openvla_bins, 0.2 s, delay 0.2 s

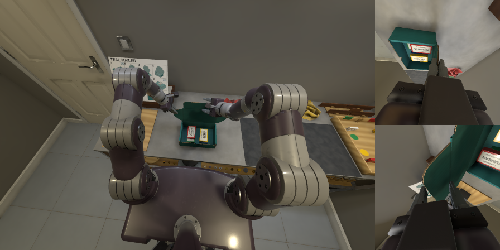R 106 -118 761, -48 -28 83, -7 96 28, 56. L -79 -88 854, 46 43 78, 10 -90 43, 6. Base. Head 6 58. Camera 862, 0 -53 -85

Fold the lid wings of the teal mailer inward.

127 136 126 128 128 128 136 128 128 128 128 128 128 0 128 128 128 128 128
